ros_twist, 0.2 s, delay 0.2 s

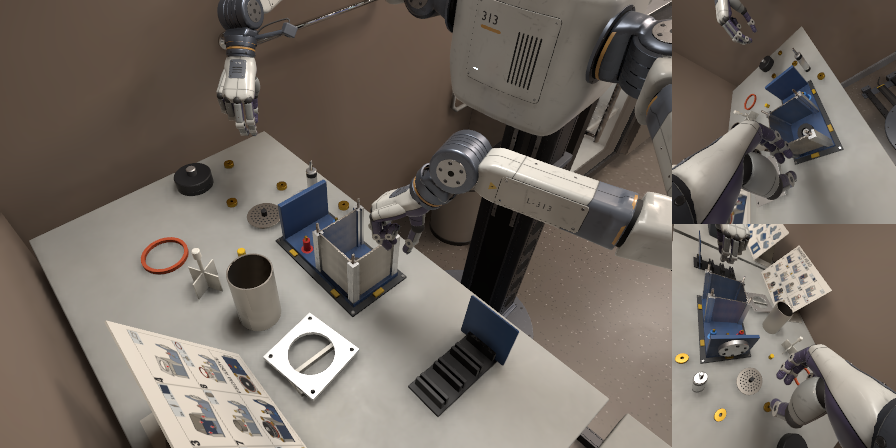R 459 -378 1098, 0 0 -100, 75 66 0, 28, tips 15 25 124, 23 69 125, 6 68 125, -10 41 66, -21 39 59. L 461 51 1053, 10 15 -98, -21 97 13, 17, tips 15 -31 124, 24 -63 125, 6 -63 125, -10 -40 66, -21 -39 59. Base. Camera 907 404 1678, -46 -53 -71, -73 68 -3

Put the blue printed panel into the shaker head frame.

right_twist: {linear: {x: 0.000, y: 0.000, z: 0.000}, angular: {x: 0.00, y: 0.00, z: 0.00}}
right_gripper: {position: 0.028}
right_thumb: {thumb_x: 0.000, thumb_y: 0.000, thumb_z: 0.000}
right_index: {index_x: 0.000, index_y: 0.000, index_z: 0.000}
right_middle: {middle_x: 0.000, middle_y: 0.000, middle_z: 0.000}
right_ring: {ring_x: 0.000, ring_y: 0.000, ring_z: 0.000}
right_little: {little_x: 0.000, little_y: 0.000, little_z: 0.000}
left_twist: {linear: {x: -0.043, y: 0.202, z: -0.018}, angular: {x: 0.02, y: -0.06, z: 1.47}}
left_gripper: {position: 0.017}
left_thumb: {thumb_x: 0.000, thumb_y: 0.000, thumb_z: 0.000}
left_index: {index_x: 0.000, index_y: 0.000, index_z: 0.000}
left_middle: {middle_x: 0.000, middle_y: 0.000, middle_z: 0.000}
left_ring: {ring_x: 0.000, ring_y: 0.000, ring_z: 0.000}
left_little: {little_x: 0.000, little_y: 0.000, little_z: 0.000}
cmd_vel: {linear: {x: 0.000, y: 0.000}, angular: {z: 0.00}}
